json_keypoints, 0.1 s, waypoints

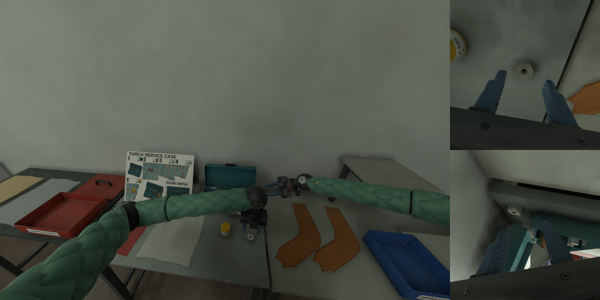R 801 -299 70, 38 70 -60, -90 12 -43, 44. L 564 -147 65, 1 0 -100, -17 -98 0, 50. Camera 155 -10 717, 87 -4 -49, -5 -100 0
{"right": {"points": [755.2, -382.3, 142.7, 830.0, -302.5, 83.9, 772.2, -294.6, 56.4]}, "left": {"points": [563.0, -146.2, 185.3, 557.8, -181.3, 65.4, 570.1, -111.9, 65.3]}}

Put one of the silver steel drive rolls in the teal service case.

{"right": {"points": [763.3, -383.3, 127.6, 839.4, -302.0, 72.3, 779.4, -286.9, 50.7]}, "left": {"points": [561.1, -147.6, 182.9, 555.8, -182.0, 62.8, 568.2, -112.7, 63.0]}}
